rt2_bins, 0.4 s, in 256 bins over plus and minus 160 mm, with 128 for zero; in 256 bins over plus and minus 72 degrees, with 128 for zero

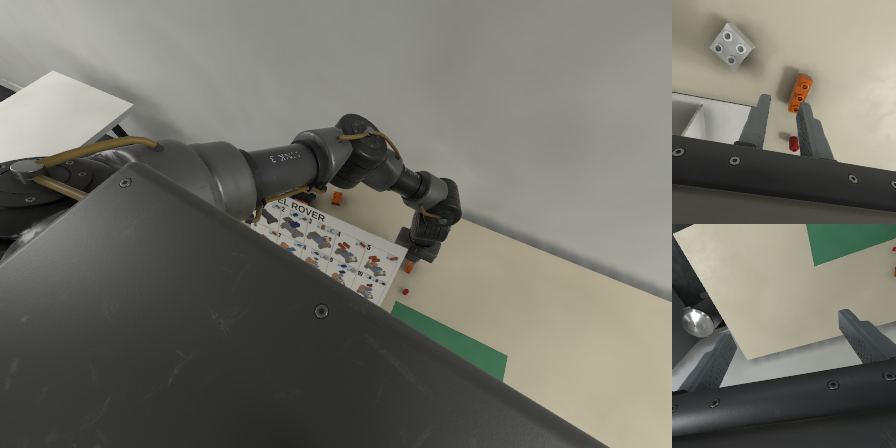R 357 -479 549, 0 0 -100, 0 100 0, 110. L 472 4 62, 0 0 -100, 7 -100 0, 29. Base. Head 32 62. Camera 105 33 830, 40 25 -88, 53 -85 0

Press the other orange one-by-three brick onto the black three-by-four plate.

0 128 128 128 128 128 128 0 128 116 120 128 129 122 187 128 128 128 128 128
